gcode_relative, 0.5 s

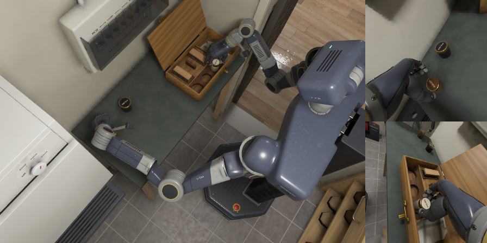R 469 -193 939, 0 0 -100, 61 79 0, 33, tips 15 22 124, 21 69 126, 5 70 126, -12 63 121, -28 65 109. L 636 377 940, 0 0 -100, -86 51 0, 65, tips 15 -7 125, 21 -87 126, 4 -87 125, -12 -88 122, -27 -90 109. Base. Camera 156 540 2120, 20 -31 -93, -79 -61 3

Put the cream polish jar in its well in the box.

T1 G91 G1 X0.1 Y-0.2 Z-0.7 A0.0 B0.0 C0.0 S17.9
T2 G91 G1 X0.0 Y-0.8 Z-0.2 A0.1 B0.0 C0.1 S65.5
